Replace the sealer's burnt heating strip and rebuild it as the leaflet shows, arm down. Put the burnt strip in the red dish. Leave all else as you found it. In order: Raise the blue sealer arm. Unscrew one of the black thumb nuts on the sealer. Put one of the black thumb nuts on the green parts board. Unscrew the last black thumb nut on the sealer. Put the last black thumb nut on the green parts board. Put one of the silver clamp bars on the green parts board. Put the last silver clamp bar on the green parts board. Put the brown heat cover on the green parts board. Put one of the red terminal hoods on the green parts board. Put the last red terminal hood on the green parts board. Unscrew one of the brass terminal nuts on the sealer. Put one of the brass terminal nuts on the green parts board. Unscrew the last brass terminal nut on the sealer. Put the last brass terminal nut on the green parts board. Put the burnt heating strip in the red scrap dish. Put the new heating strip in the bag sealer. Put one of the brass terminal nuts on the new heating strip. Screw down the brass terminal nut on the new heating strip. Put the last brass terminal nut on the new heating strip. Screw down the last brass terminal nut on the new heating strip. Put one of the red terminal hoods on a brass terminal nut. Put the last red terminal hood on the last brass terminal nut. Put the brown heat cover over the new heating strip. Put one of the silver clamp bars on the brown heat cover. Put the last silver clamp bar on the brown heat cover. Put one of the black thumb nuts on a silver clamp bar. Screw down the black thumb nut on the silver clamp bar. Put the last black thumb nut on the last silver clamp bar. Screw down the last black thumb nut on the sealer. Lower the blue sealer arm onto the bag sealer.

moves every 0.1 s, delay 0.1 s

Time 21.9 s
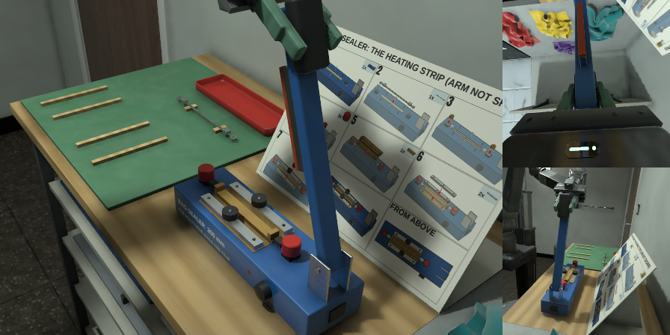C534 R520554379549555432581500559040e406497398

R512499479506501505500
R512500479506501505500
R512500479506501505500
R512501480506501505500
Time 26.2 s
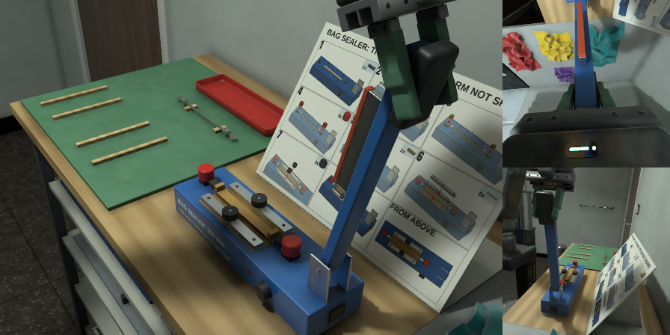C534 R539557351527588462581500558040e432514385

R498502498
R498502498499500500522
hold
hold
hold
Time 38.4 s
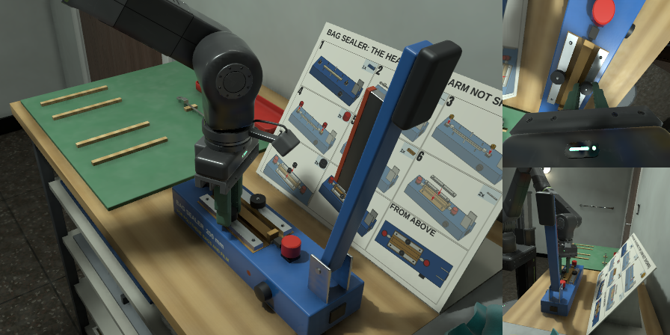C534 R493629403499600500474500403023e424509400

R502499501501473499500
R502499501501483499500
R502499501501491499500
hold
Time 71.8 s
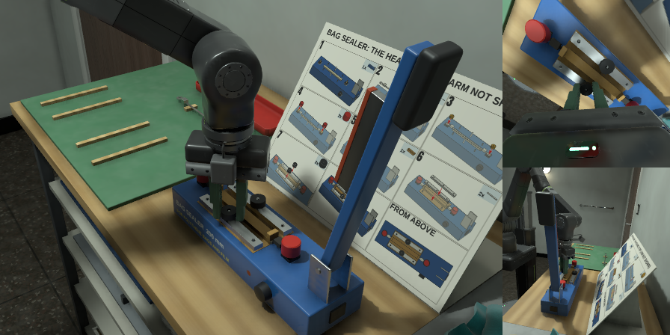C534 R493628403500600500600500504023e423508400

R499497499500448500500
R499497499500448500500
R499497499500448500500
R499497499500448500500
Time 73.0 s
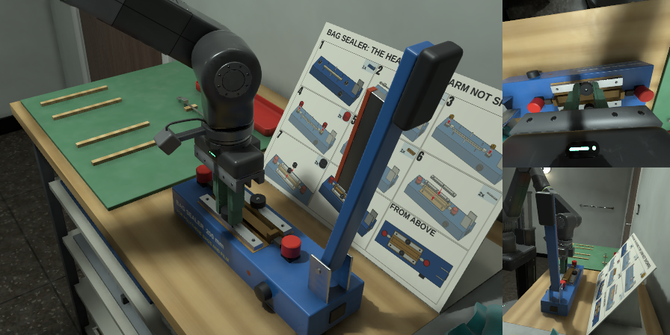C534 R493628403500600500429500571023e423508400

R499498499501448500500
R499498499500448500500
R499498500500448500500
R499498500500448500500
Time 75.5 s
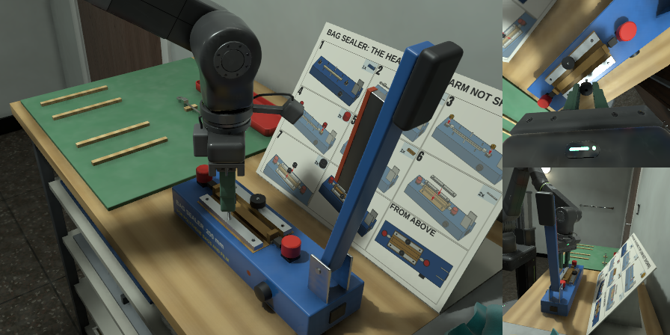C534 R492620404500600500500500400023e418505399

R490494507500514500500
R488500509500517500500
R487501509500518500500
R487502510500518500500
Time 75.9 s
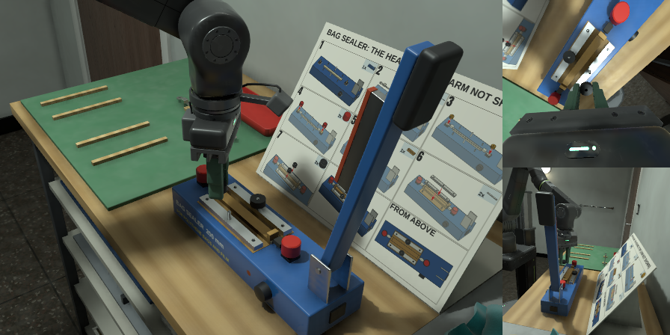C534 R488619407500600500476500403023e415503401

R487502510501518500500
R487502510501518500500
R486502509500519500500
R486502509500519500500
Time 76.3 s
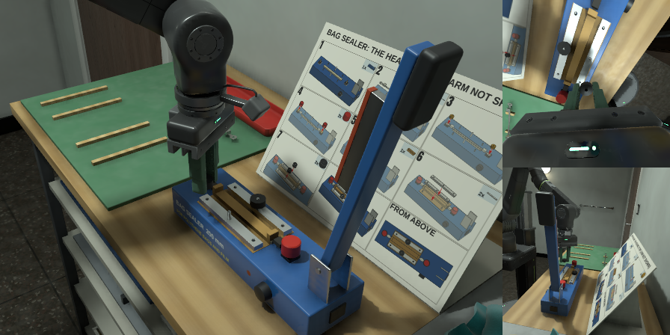C534 R482620412500600501450500413023e412501402

R487502509500518500500
R487502509500518500500
R487503509500518501500
R486502509500518500500
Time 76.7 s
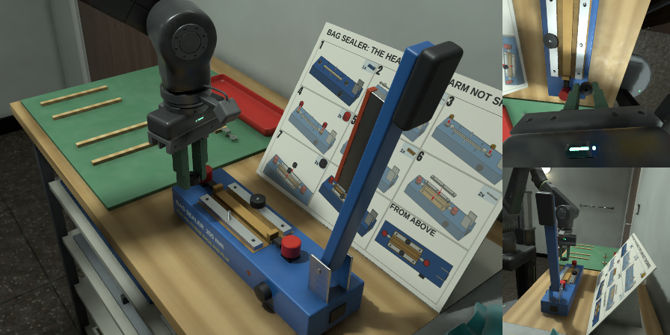C534 R477621416500600500429500430023e409500404

R486502509500518500500
R486502509500519500500
R487502509500519500500
R487502509500518500500
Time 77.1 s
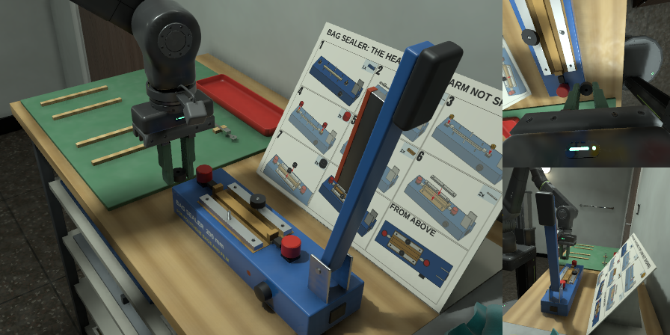C534 R471622420500600500412500452023e406499406

R487502509501518500500
R487502509501518500500
R487502509500518501500
R487502509500518501500
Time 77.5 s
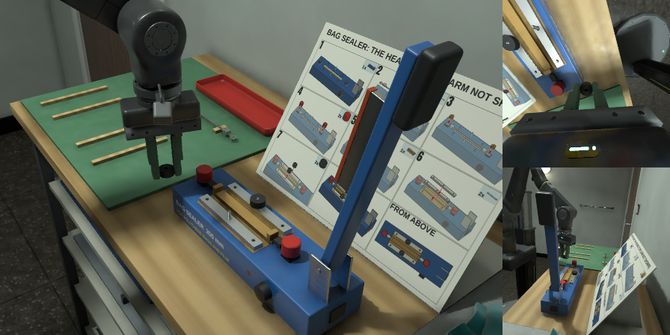C534 R466623425500600500403500478023e404498408

R487502509500519500500
R487502509500519500500
R487502509500518500500
R487502509500518500500
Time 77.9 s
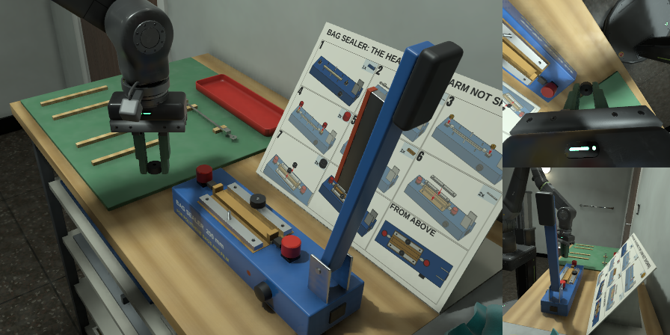C534 R461625429500600500400500505023e401497410

R486502509500518500500
R486503509501518500500
R487503510501519500500
R487502510500519500500
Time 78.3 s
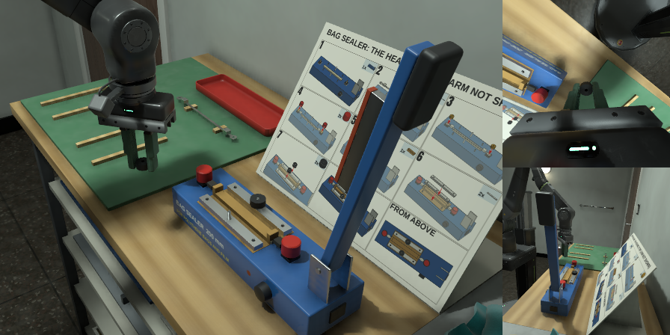C534 R455626433500600501405500533023e399497412

R487502509500518500500
R487502509500518501500
R487503508500518501500
R487504508500518500500
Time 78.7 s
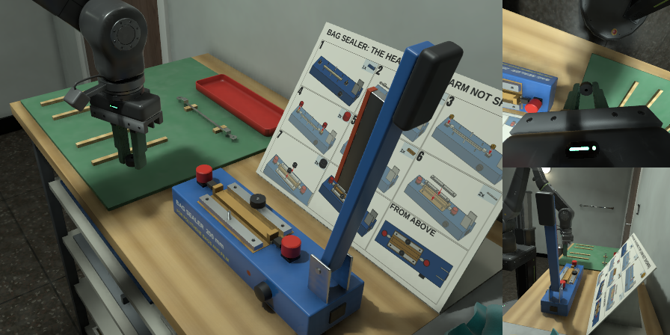C534 R450627438500600500418500557023e396497414

R487504509500518500500
R488506509501518500500
R488511508501517500500
R490518506500513500500
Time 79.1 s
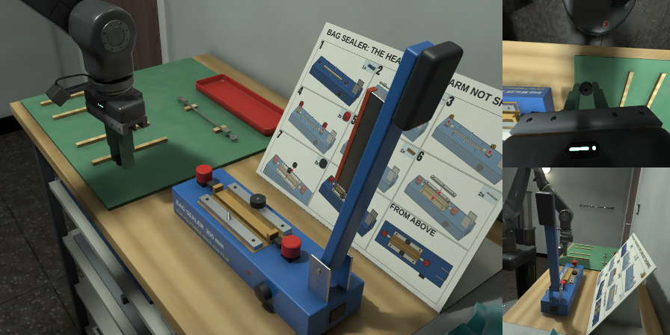C534 R445630442500600501436500577023e395497417

R494524504500509500500
R498522502
R499517500
R499509499
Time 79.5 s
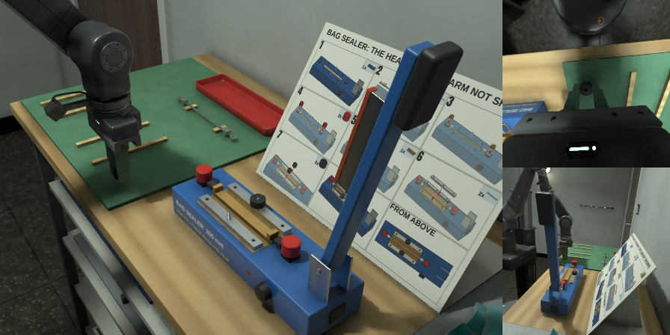C534 R444639443500600500442500582023e400501423

hold
hold
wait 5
R499501499
R499503499
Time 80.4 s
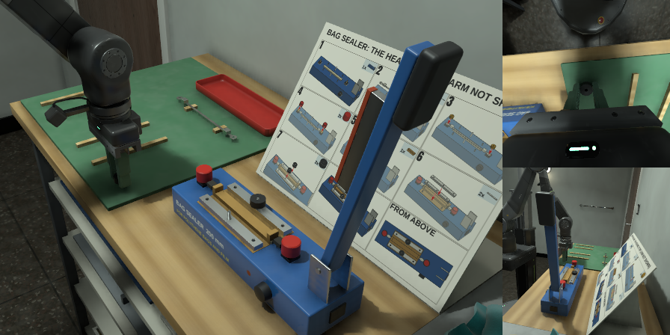C534 R443640443500600500442500581023e400502423

R499504499
R500504498
R500503498
R500502499
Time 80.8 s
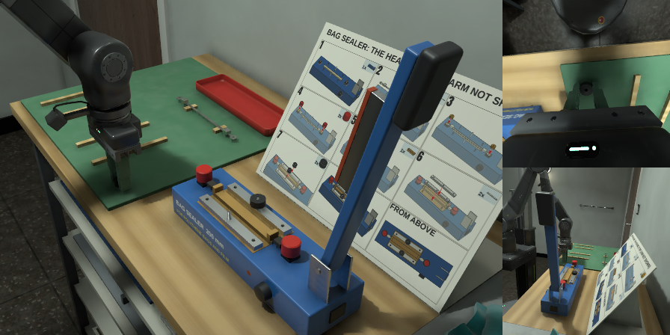C534 R443642443500600500442500581023e401503424

R499502499
hold
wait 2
R499500499500501500514
R499500499500501500513
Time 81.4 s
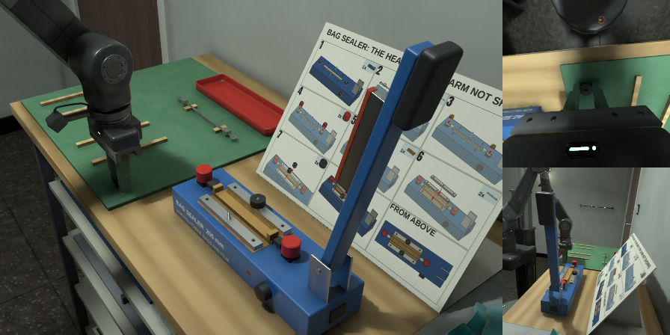C534 R443643443500600500442500582023e401503425

hold
hold
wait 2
R500491499
R500483499
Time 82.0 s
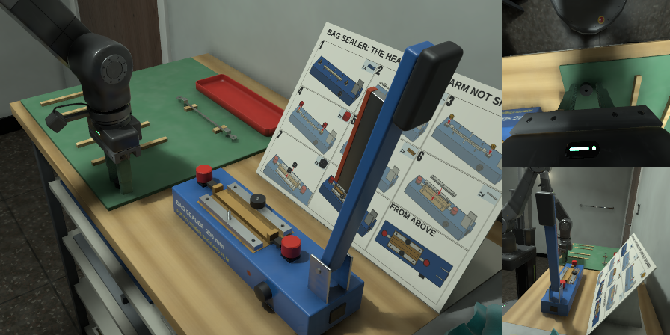C534 R443643443500600500443500582036e401502424

R501478498500503500500
R503476497500507500500
R506472495500512500500
R508469494500515500500
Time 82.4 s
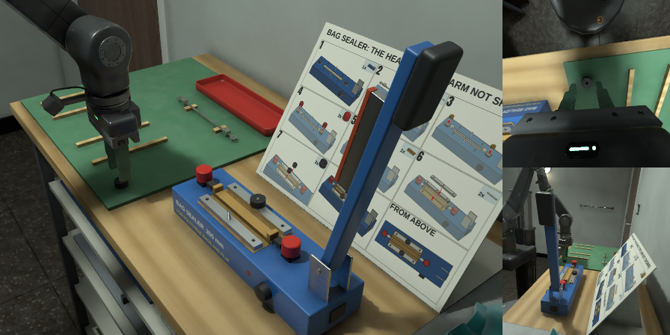C534 R444633443500600500448500586036e395497418

R510471493500517500500
R511475492500518500500
R512482492500519500500
R513487492500519500500
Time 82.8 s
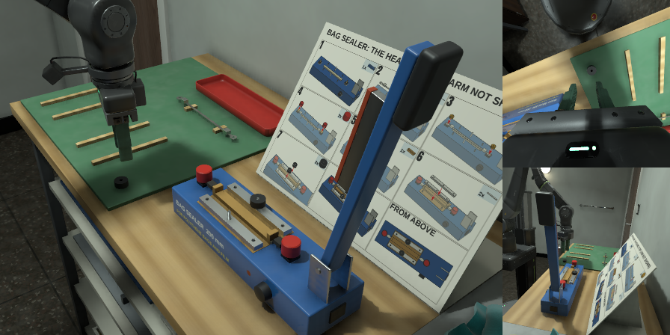C534 R449621440500600500472500596036e392494412

R514492492500518500500
R514494492500518500500
R514496492500519500500
R514498491500519500500
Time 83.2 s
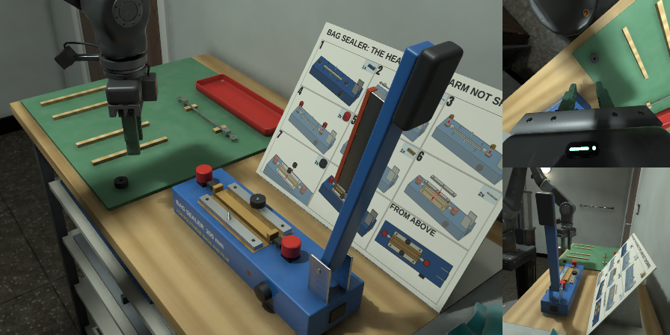C534 R455618437500600500500500600036e394494410

R514499491500518500500
R515499492500518500500
R514499492500518500500
R514499492500519500500
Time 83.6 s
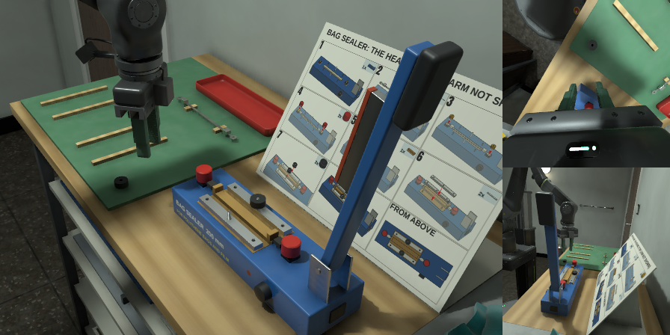C534 R461618433500600500527500596036e398496409

R514499491500519500500
R514499491500518500500
R514499491500518500500
R514499492500518499500
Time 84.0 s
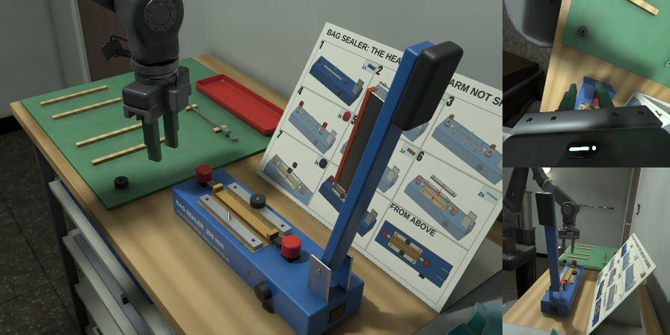C534 R467617430500600500553500585036e402497408

R515499492500518499500
R514499491500519500500
R514499492500519500500
R514499492500518500500
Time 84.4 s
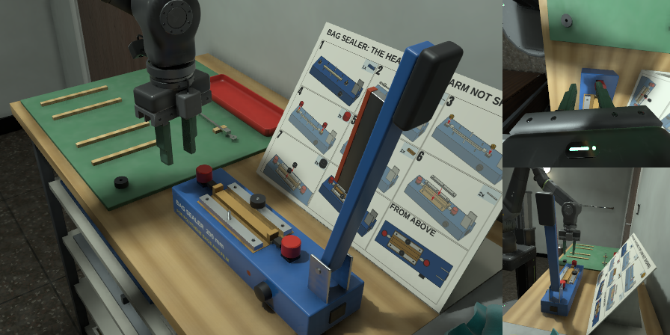C534 R474617426500600500574500567036e406499408

R515499492500518500500
R515499491500519500500
R515498492500519499500
R514499492500518500500
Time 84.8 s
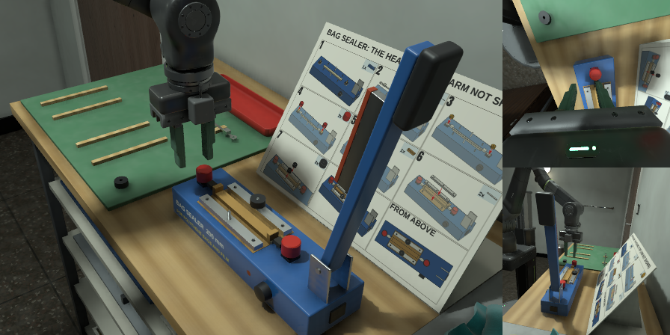C534 R480617423500600500590500544036e410501407

R514499491500518500500
R514499491500518500500
R514498492500518499500
R514499492500519500500
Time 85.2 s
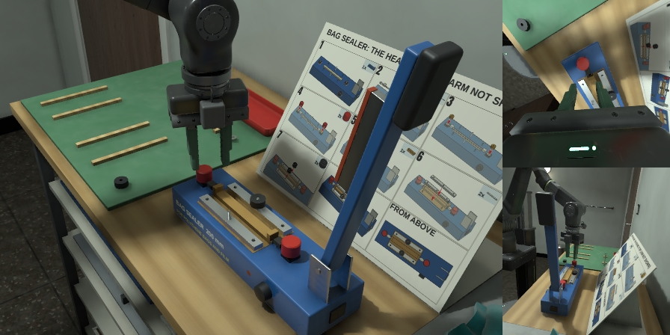C534 R487617420500600500598500518036e414503406

R514499492500519500500
R514499492500518500500
R514499492500518500500
R514499492500518500500
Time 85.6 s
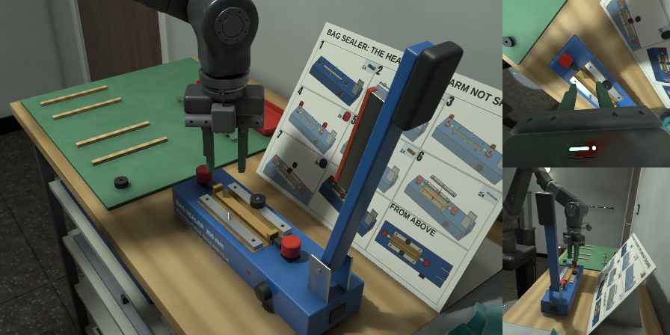C534 R493616416500600500600500491036e418506405

R514499492500518499500
R514500492500519499500
R513501492500519500500
R512503493500518500500
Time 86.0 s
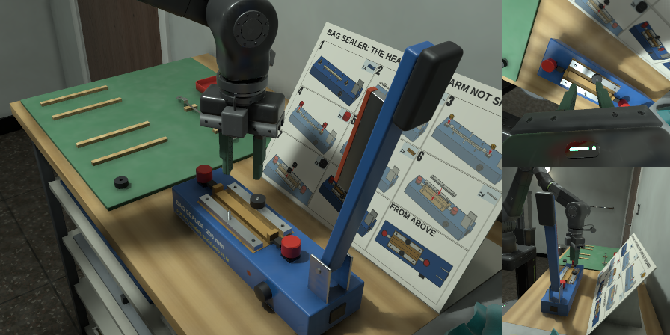C534 R499616413500600500593500463036e422508404

R510506494500515500500
R507509496500513500500
R504512498500511499500
R500516499500509499500
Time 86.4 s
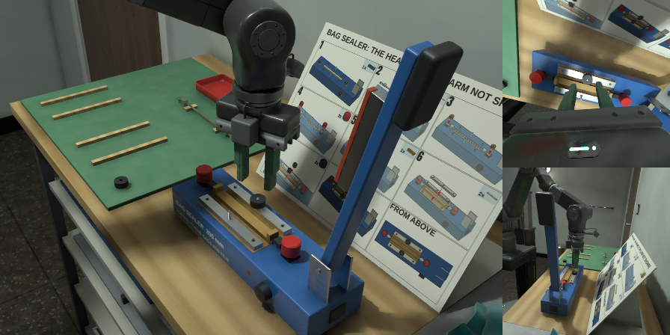C534 R504620411500600500583500444036e426511403

R499516499500506500500
R499514499500503500500
R499512499
R499510500
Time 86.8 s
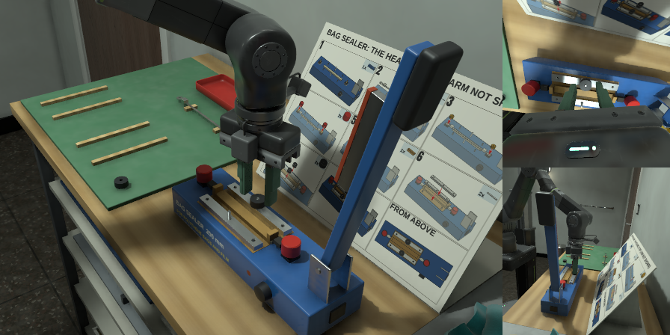C534 R504627411500600500578500437036e429514404

hold
R499501500
hold
hold
hold
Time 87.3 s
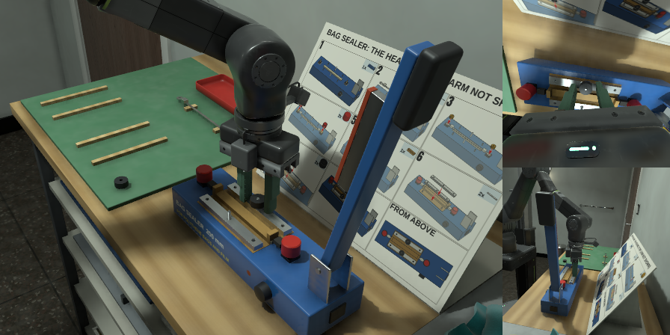C534 R504629411500600500578500438036e429515404

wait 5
R500499501500500500464
hold
hold
hold
hold
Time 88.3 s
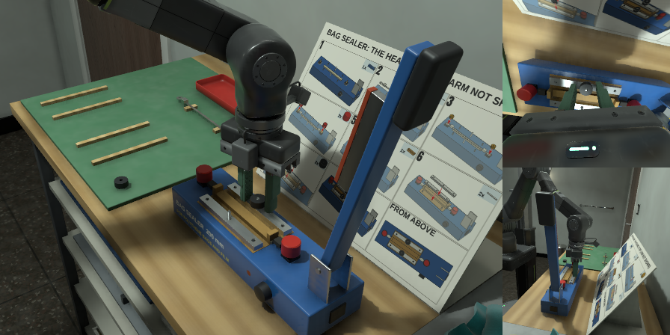C534 R504629411500600500578500438028e429515405

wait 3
R499499499
R499498499500499500500
R499497499500491500500
R499497499500479500500
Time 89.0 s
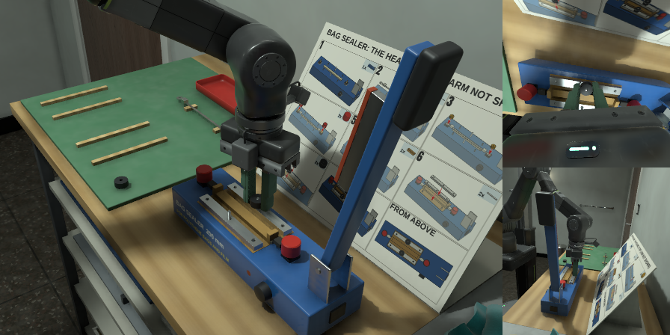C534 R504629411500600500581500442023e429515405

R499497499500465500500
R499498499500454500500
R499498499500448500500
R499498499500447500500
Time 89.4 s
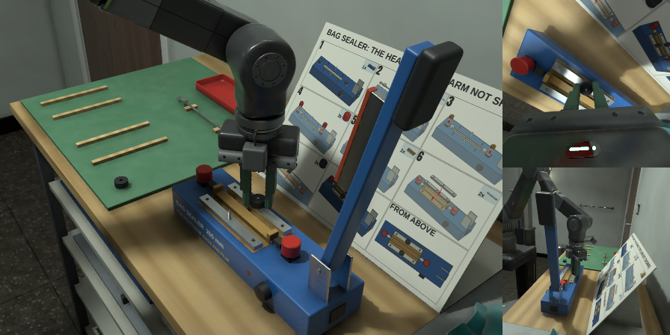C534 R504629411500600500600500500023e429515405

R500498499500447500500
R500498499500447500500
R500498499500447500500
R500498499500448500500
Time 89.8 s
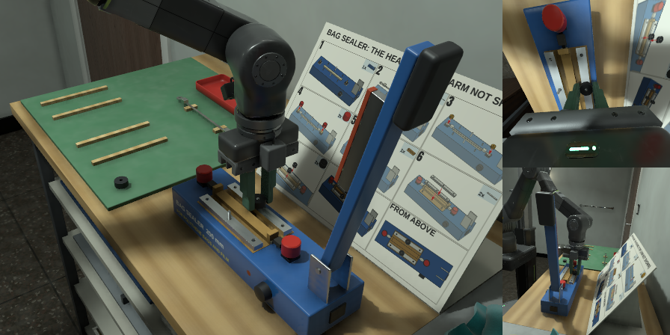C534 R504628411500600500571500571023e429515405

R500498499500448500500
R500498499500447500500
R500498499500447500500
R500498499500447500500
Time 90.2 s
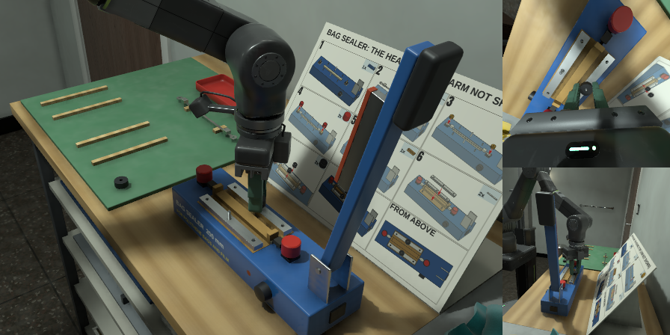C534 R504628411500600500501500600023e429515405

R500498499500447500500
R500498500500448500500
R500498500500448500500
R500498500501447500500
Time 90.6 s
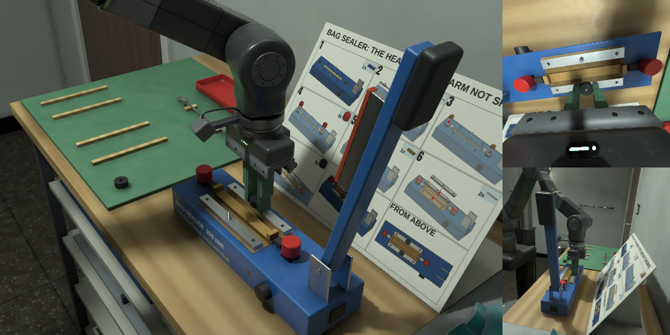C534 R504628411500600499430500572023e429515405

R500498500501447500500
R500498500501447500500
R500498500500447500500
R500498500500448500500
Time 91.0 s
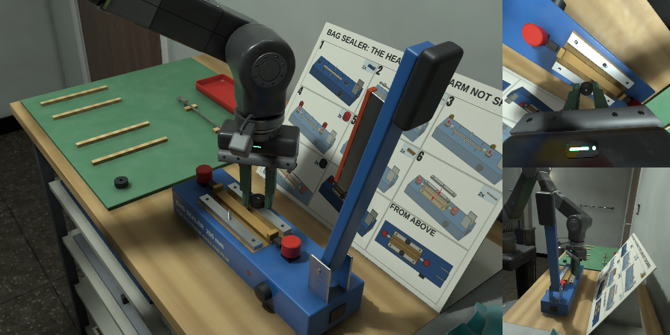C534 R504628411500600500400500501023e429514405

R500498500500448500500
R499498500500447500500
R499498500500447500500
R499498500500447500500
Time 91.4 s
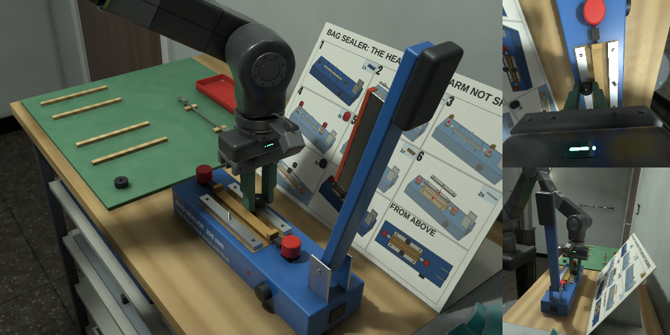C534 R504628411500600500428500431023e429514405

R499498500500447500500
R499498500500450500500
R499498500500462500500
R499498500500475500500
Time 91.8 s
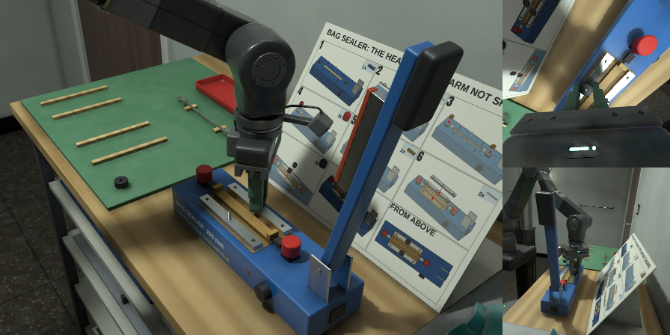C534 R504628411500600500489500401023e429514405

R499498500500485500500
R499498500500492500500
hold
hold
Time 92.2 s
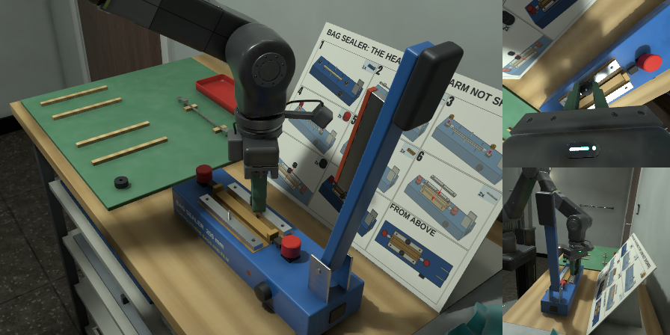C534 R504628411500600500504500400023e429514405

R499499500
R499500500500500500515
R499500500500500500511
hold
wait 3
